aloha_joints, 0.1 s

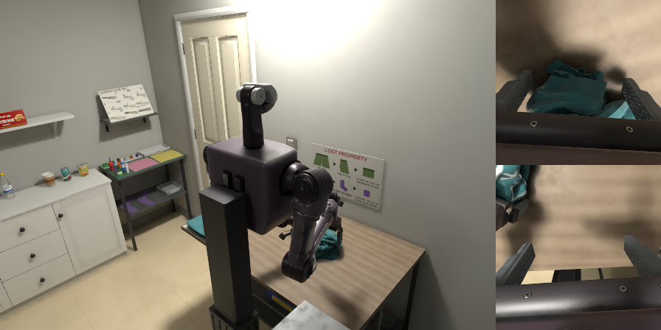R joints -12 -4 -14 118 -23 -109 34, 361 -103 231, 0 0 -100, 0 -100 0, 110. L joints 1 6 -26 76 -17 -69 12, 415 78 25, 8 -4 -100, 50 87 0, 110. Torso joints 945. Base. Camera -675 -740 1100, 63 67 -39, 71 -70 -7
[0.024, 0.096, -0.451, 1.333, -0.290, -1.209, 0.209, 1.00, -0.208, -0.079, -0.243, 2.063, -0.395, -1.902, 0.599, 1.00, 0.945, 0.000, 0.000, 0.000]

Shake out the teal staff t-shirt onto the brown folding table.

[0.027, 0.097, -0.456, 1.317, -0.285, -1.194, 0.208, 1.00, -0.208, -0.079, -0.243, 2.063, -0.395, -1.902, 0.599, 1.00, 0.945, 0.000, 0.000, 0.000]
